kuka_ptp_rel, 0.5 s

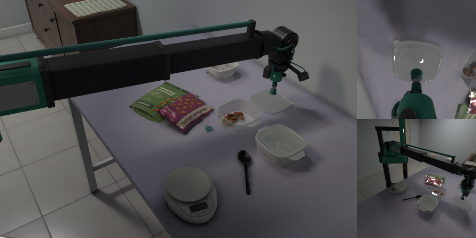R joints -36 87 270 270 0 -87 -120, 878 594 38, 0 0 -100, -41 -91 0, 40. Torso joints 530. Camera 749 -403 681, -15 77 -62, 98 19 0

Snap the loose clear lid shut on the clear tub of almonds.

PTP_REL {A1 0.01, A2 -0.82, A3 0.9, A4 0.9, A5 0.10, A6 0.55, A7 -0.01}
